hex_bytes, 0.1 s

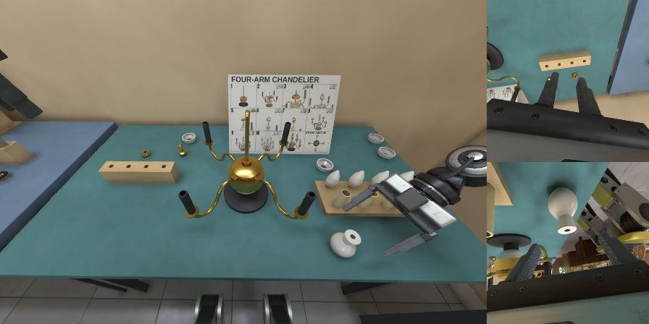R 274 363 148, -67 69 -25, 35 0 -94, 95. L -353 121 242, -9 98 20, -94 -15 32, 30. Base. Head 0 46. Camera 475, 0 72 70, 100 0 0

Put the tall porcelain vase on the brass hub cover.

8468098648017FA809522800800800800800800B94800800800800800
